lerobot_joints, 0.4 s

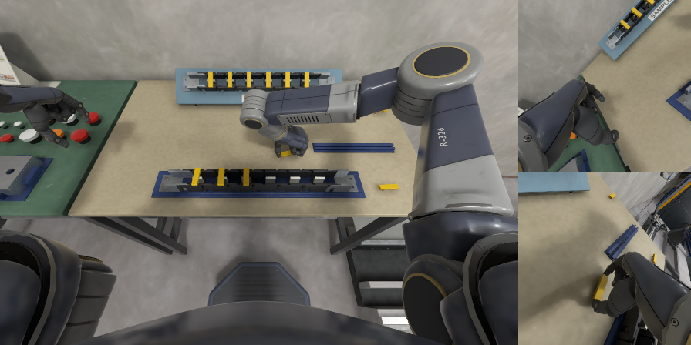R joints 7 96 -112 81 80 -100 147, 494 -96 868, 0 0 -100, 27 -96 0, 33, tips 15 13 124, 15 79 125, 7 44 71, -10 40 63, -21 39 57. L joints 86 75 -54 97 81 -90 -6, 433 438 1032, 0 0 -100, -99 17 0, 43, tips 16 -7 124, 14 -87 125, 6 -44 74, -10 -40 66, -21 -39 59. Torso joints 526. Base. Head 0 58. Camera 102 2 1372, 53 0 -85, 0 -100 0
{"right_j1.pos": 6.8, "right_j2.pos": 96.2, "right_j3.pos": -112.2, "right_j4.pos": 80.8, "right_j5.pos": 79.7, "right_j6.pos": -100.0, "right_j7.pos": 147.0, "right_grip.pos": 34, "right_thumb_x.pos": 14.9, "right_thumb_y.pos": 13.3, "right_thumb_z.pos": 124.1, "right_index_x.pos": 15.2, "right_index_y.pos": 78.9, "right_index_z.pos": 125.4, "right_middle_x.pos": 6.6, "right_middle_y.pos": 43.5, "right_middle_z.pos": 71.3, "right_ring_x.pos": -9.6, "right_ring_y.pos": 39.8, "right_ring_z.pos": 63.4, "right_little_x.pos": -20.8, "right_little_y.pos": 39.0, "right_little_z.pos": 57.0, "left_j1.pos": 86.1, "left_j2.pos": 75.3, "left_j3.pos": -54.0, "left_j4.pos": 97.2, "left_j5.pos": 81.5, "left_j6.pos": -89.8, "left_j7.pos": -6.4, "left_grip.pos": 45, "left_thumb_x.pos": 15.5, "left_thumb_y.pos": -6.9, "left_thumb_z.pos": 124.3, "left_index_x.pos": 14.5, "left_index_y.pos": -86.5, "left_index_z.pos": 125.1, "left_middle_x.pos": 6.2, "left_middle_y.pos": -43.7, "left_middle_z.pos": 74.3, "left_ring_x.pos": -9.7, "left_ring_y.pos": -39.8, "left_ring_z.pos": 66.3, "left_little_x.pos": -21.3, "left_little_y.pos": -38.6, "left_little_z.pos": 59.2, "t1.pos": 525.6, "forward.pos": 0.0, "left.pos": 0.0, "turn_left.pos": 0.0, "pan.pos": 0.1, "tilt.pos": 58.0}

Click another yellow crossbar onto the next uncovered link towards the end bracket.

{"right_j1.pos": 11.0, "right_j2.pos": 105.8, "right_j3.pos": -109.1, "right_j4.pos": 97.7, "right_j5.pos": 75.6, "right_j6.pos": -96.3, "right_j7.pos": 135.1, "right_grip.pos": 18, "right_thumb_x.pos": 15.9, "right_thumb_y.pos": 32.1, "right_thumb_z.pos": 122.1, "right_index_x.pos": 17.0, "right_index_y.pos": 60.9, "right_index_z.pos": 122.3, "right_middle_x.pos": 6.6, "right_middle_y.pos": 43.6, "right_middle_z.pos": 66.8, "right_ring_x.pos": -9.6, "right_ring_y.pos": 39.8, "right_ring_z.pos": 59.0, "right_little_x.pos": -20.6, "right_little_y.pos": 39.5, "right_little_z.pos": 53.6, "left_j1.pos": 86.2, "left_j2.pos": 75.4, "left_j3.pos": -53.9, "left_j4.pos": 97.2, "left_j5.pos": 81.6, "left_j6.pos": -89.9, "left_j7.pos": -6.4, "left_grip.pos": 45, "left_thumb_x.pos": 15.5, "left_thumb_y.pos": -7.0, "left_thumb_z.pos": 124.3, "left_index_x.pos": 14.6, "left_index_y.pos": -87.0, "left_index_z.pos": 125.0, "left_middle_x.pos": 6.2, "left_middle_y.pos": -43.7, "left_middle_z.pos": 74.4, "left_ring_x.pos": -9.8, "left_ring_y.pos": -40.0, "left_ring_z.pos": 65.5, "left_little_x.pos": -21.1, "left_little_y.pos": -38.7, "left_little_z.pos": 59.3, "t1.pos": 525.0, "forward.pos": 0.0, "left.pos": 0.0, "turn_left.pos": 0.0, "pan.pos": -0.1, "tilt.pos": 57.9}
